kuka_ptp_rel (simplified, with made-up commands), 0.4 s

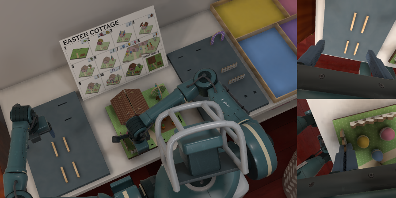R joints 83 1 -102 98 -99 79 8, 333 81 41, 0 0 -100, 100 1 0, 3. L joints 127 68 -125 93 -77 89 21, 451 419 216, 0 0 -100, 1 -100 0, 90. Torso joints 379. Base. Camera -272 242 1614, 45 -16 -88, -41 -91 -4

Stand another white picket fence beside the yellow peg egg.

R: PTP_REL {A1 -0.09, A2 -0.08, A3 -0.05, A4 -0.08, A5 -0.08, A6 -0.01, A7 0.52}
R: GRIP(16.8)
